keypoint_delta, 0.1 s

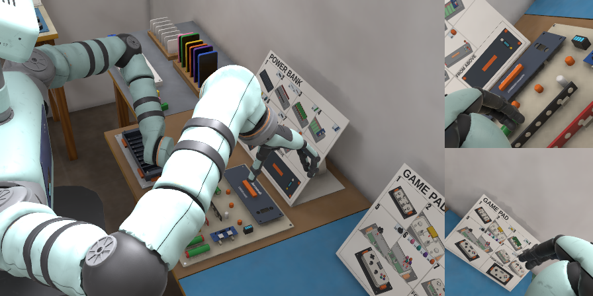R 110 576 643, 0 100 1, 97 0 24, 81, tips 13 -10 103, 18 89 104, 3 89 105. L -49 1012 1040, 0 100 0, -90 0 -44, 54, tips 13 -6 105, 18 -72 106, 4 -74 105. Base. Camera 1064, 1 63 77, 100 -2 0

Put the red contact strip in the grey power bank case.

R501500498500501499500501499 L500513500520499510482499491t500488500i500511500m500512500 B500500500
